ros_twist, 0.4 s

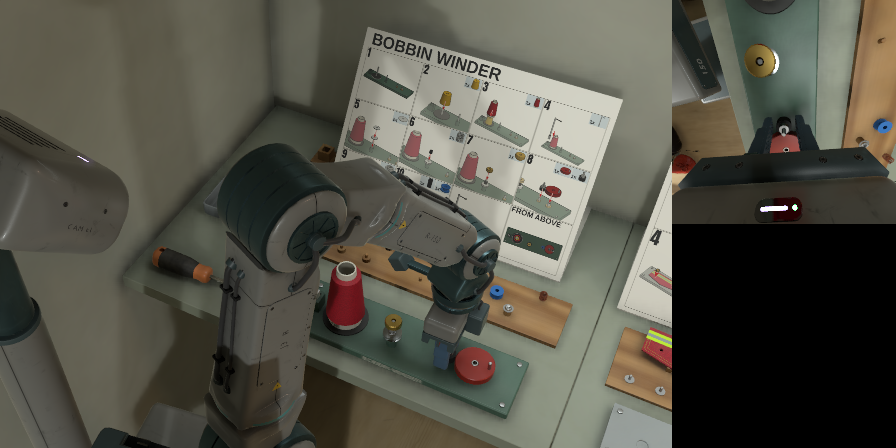R 329 -182 34, 0 0 -100, 99 -16 0, 32. Base. Camera -419 -249 1046, 66 21 -72, 31 -95 1

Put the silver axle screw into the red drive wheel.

twist: {linear: {x: 0.008, y: -0.006, z: 0.076}, angular: {x: 0.00, y: 0.00, z: 0.00}}
gripper: {position: 0.032}
cmd_vel: {linear: {x: 0.000, y: 0.000}, angular: {z: 0.000}}
